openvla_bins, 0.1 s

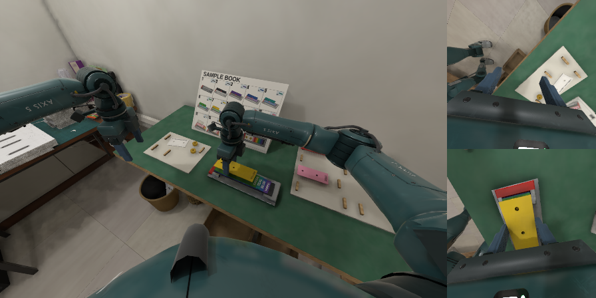R 24 60 554, 0 73 68, 46 -60 65, 54. L -297 -4 494, 0 73 69, -1 -69 73, 80. Base. Camera 1367, 0 -73 -68

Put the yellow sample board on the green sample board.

128 129 129 128 128 128 102 128 128 128 128 128 128 186 128 128 128
